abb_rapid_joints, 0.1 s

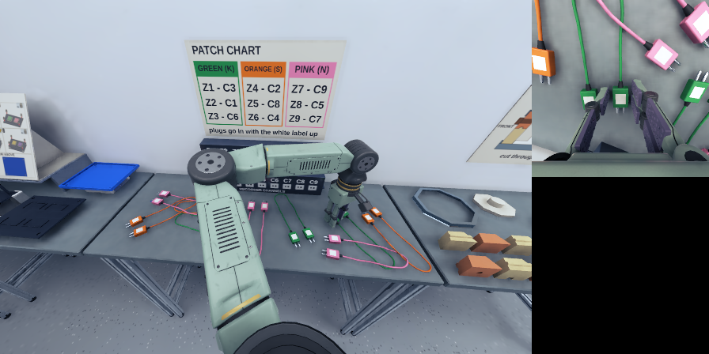R joints -45 103 87 110 77 88 72, 682 -87 869, 0 0 -100, -69 72 0, 36. Torso joints 618. Base. Camera 238 26 1360, 75 23 -62, 30 -95 0
MoveAbsJ [-45.5,102.6,87.0,110.1,77.0,88.2,71.7], vmax, fine, tool0;
g_MoveTo 35.7;
Set_torso [618.2];
Set_base [0.0,0.0,0.0];

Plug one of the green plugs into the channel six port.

g_MoveTo 0.0;
Set_base [-0.1,-0.3,0.0];
